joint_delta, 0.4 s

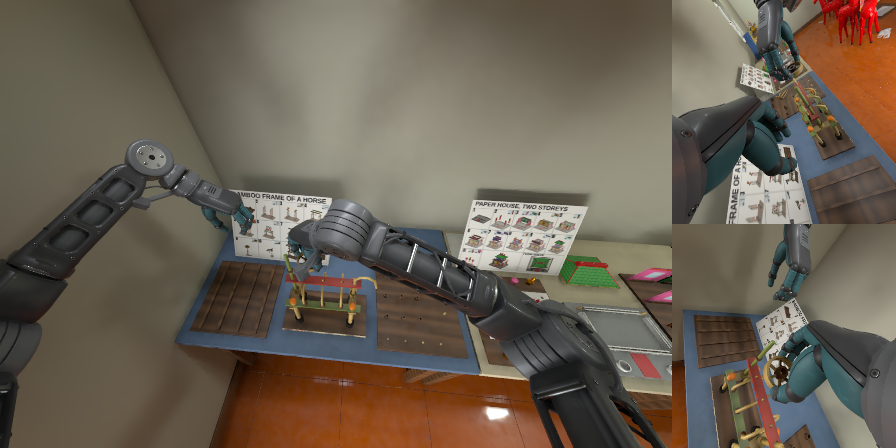R joints 72 15 -67 100 55 -78 32, 509 99 399, 0 0 -100, 71 71 0, 47, tips 14 16 124, 24 76 125, 6 79 125, -11 42 58. L joints 74 54 -61 77 110 -86 -63, 580 306 402, 1 0 -100, -10 100 0, 34, tips 15 -22 124, 24 -72 126, 7 -72 125, -10 -40 66. Torso joints 445. Base. Camera 237 7 856, 64 6 -76, 9 -100 0

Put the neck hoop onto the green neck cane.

R533393493379488508492485t500507499i499497499m500497500r500500500 L499501500501501501500500t500500500i500500500m500499500r500500500 B500500500
